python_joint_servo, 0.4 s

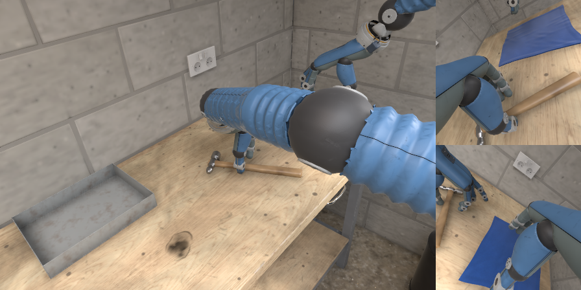R joints 152 -11 2 105 16 -10 -5, 734 -176 169, 0 0 -100, 100 0 0, 154, tips 26 -17 196, 37 167 199, 7 168 200, -22 168 194. L joints 106 14 45 53 -17 -42 -57, 877 88 30, 1 -2 -100, -47 88 -2, 55, tips 24 -35 198, 36 -115 200, 7 -116 199, -29 -222 164. Torso joints 243. Camera 309 712 649, 62 -56 -55, -71 -70 -9
right.servo_j([2.657, -0.191, 0.036, 1.833, 0.271, -0.170, -0.079])
right.gripper.move(0.154)
right.move_thumb(0.026, -0.017, 0.196)
right.move_index(0.037, 0.167, 0.199)
right.move_middle(0.007, 0.168, 0.200)
right.move_ring(-0.022, 0.168, 0.194)
left.servo_j([1.851, 0.243, 0.777, 0.922, -0.298, -0.734, -0.992])
left.gripper.move(0.055)
left.move_thumb(0.024, -0.035, 0.198)
left.move_index(0.036, -0.115, 0.200)
left.move_middle(0.007, -0.116, 0.199)
left.move_ring(-0.029, -0.222, 0.164)
torso.move(0.243)

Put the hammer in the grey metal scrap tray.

left.servo_j([1.870, 0.221, 0.747, 0.948, -0.296, -0.677, -0.919])
left.gripper.move(0.053)
left.move_thumb(0.025, -0.037, 0.198)
left.move_middle(0.007, -0.115, 0.200)
left.move_ring(-0.029, -0.222, 0.165)
